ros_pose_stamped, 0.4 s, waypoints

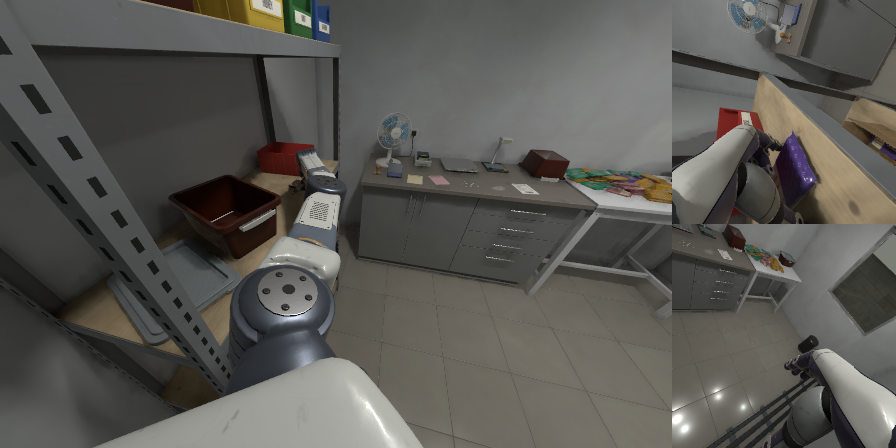R 449 38 371, 0 0 -100, 100 0 0, 96, tips 15 -12 123, 21 106 124, 4 106 125, -13 107 122, -28 104 102. L 256 993 11, -40 40 -83, -69 -72 -2, 65, tips 13 8 124, 15 -99 126, 6 -44 74, -10 -40 66, -21 -39 59. Base. Camera 80 82 464, 28 76 -59, 94 -34 0
right_pose: {position: {x: 0.4490, y: 0.0381, z: 0.3709}, orientation: {x: -0.707, y: -0.707, z: -0.001, w: 0.000}}
right_gripper: {position: 0.0960}
right_thumb: {thumb_x: 0.0150, thumb_y: -0.0120, thumb_z: 0.1231}
right_index: {index_x: 0.0211, index_y: 0.1056, index_z: 0.1242}
right_middle: {middle_x: 0.0040, middle_y: 0.1063, middle_z: 0.1253}
right_ring: {ring_x: -0.0125, ring_y: 0.1067, ring_z: 0.1216}
right_little: {little_x: -0.0281, little_y: 0.1044, little_z: 0.1022}
left_pose: {position: {x: 0.2560, y: 0.9929, z: 0.0106}, orientation: {x: -0.887, y: 0.355, z: 0.269, w: 0.116}}
left_gripper: {position: 0.0646}
left_thumb: {thumb_x: 0.0128, thumb_y: 0.0081, thumb_z: 0.1237}
left_index: {index_x: 0.0149, index_y: -0.0994, index_z: 0.1257}
left_middle: {middle_x: 0.0062, middle_y: -0.0437, middle_z: 0.0744}
left_ring: {ring_x: -0.0100, ring_y: -0.0403, ring_z: 0.0658}
left_little: {little_x: -0.0213, little_y: -0.0390, little_z: 0.0593}
base: {forward: 0.0000, left: 0.0000, turn_left: 0.000}

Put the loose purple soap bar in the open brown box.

right_pose: {position: {x: 0.4492, y: 0.0383, z: 0.3710}, orientation: {x: -0.707, y: -0.707, z: -0.001, w: 0.000}}
left_pose: {position: {x: 0.2561, y: 0.9929, z: 0.0115}, orientation: {x: -0.888, y: 0.355, z: 0.268, w: 0.117}}
left_gripper: {position: 0.0523}
left_thumb: {thumb_x: 0.0148, thumb_y: -0.0009, thumb_z: 0.1243}
left_index: {index_x: 0.0149, index_y: -0.0923, index_z: 0.1258}
left_middle: {middle_x: 0.0062, middle_y: -0.0437, middle_z: 0.0745}
left_ring: {ring_x: -0.0101, ring_y: -0.0403, ring_z: 0.0659}
left_little: {little_x: -0.0206, little_y: -0.0391, little_z: 0.0594}
base: {forward: 0.0001, left: -0.0001, turn_left: 0.000}
